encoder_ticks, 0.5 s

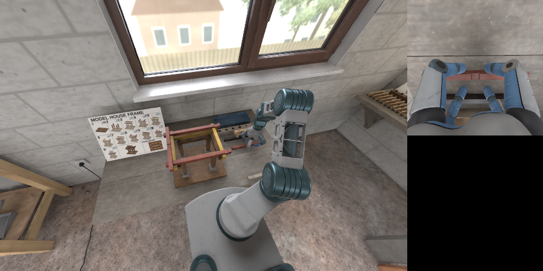R joints 74 -51 46 101 0 32 -67, 470 -315 43, 0 0 -100, 72 69 0, 61, tips 0 -40 157, 40 0 157, 0 40 157, -40 0 157. Torso joints 582. Base. Head -14 52. Camera 13 144 828, 60 -15 -78, -25 -97 0
2889,1470,2577,3202,2047,2416,1287,61,0,-40,157,40,0,157,0,40,157,-40,0,157,582,0,0,2048,1884,2636

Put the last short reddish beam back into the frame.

2882,1478,2617,3191,2048,2385,1287,61,0,-40,157,40,0,157,0,41,157,-41,0,157,582,0,0,2048,1883,2636
